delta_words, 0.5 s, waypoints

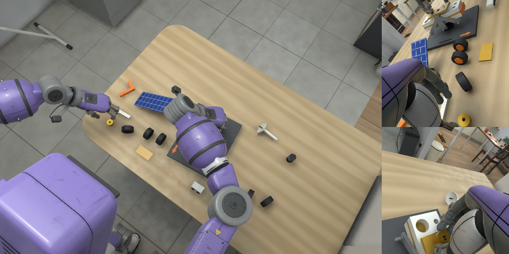R 72 940 356, 0 100 0, 98 0 20, 19, tips 15 29 124, 24 62 126, 6 63 126, -9 40 66. L -304 980 400, -1 100 1, -100 0 -9, 38, tips 15 -20 124, 24 -73 126, 6 -73 125, -10 -41 66. Base. Camera 1058, 0 94 34, 100 0 0

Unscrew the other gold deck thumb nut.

R right 1 down 1 ccw 16 close 18t501514496i499492498m500493496r500500498 L right 0t500499500i500501500m500500500r500500500
